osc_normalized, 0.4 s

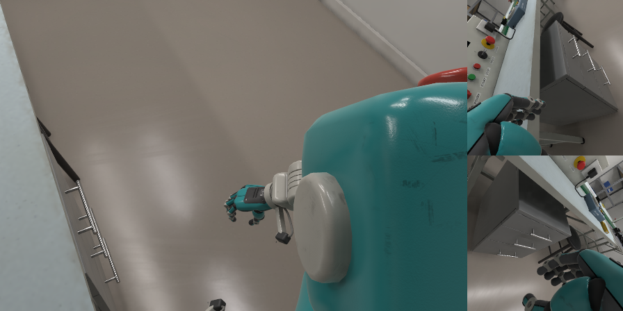R 185 -252 298, 0 0 -100, 100 0 0, 24, tips 10 18 81, 14 50 83, 3 54 82, -8 55 80, -19 57 72. L 258 -26 290, 0 0 -100, -98 21 0, 63, tips 10 8 81, 14 -69 82, 3 -70 83, -8 -70 80, -19 -69 68. Camera 160 76 906, 11 -60 -79, -95 -29 8

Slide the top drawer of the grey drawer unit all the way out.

[0.116, -0.016, 0.003, 0.000, 0.000, 0.000, -0.13, 0.002, -0.064, 0.006, 0.000, 0.018, -0.002, 0.000, 0.002, 0.003, 0.000, 0.000, 0.000, 0.000, 0.000, 0.000, 0.045, -0.040, -0.001, 0.000, 0.001, -0.420, -1.00, 0.000, 0.000, 0.000, 0.000, 0.000, 0.000, 0.000, 0.000, 0.000, 0.000, 0.000, 0.000, 0.000, 0.000, 0.000]
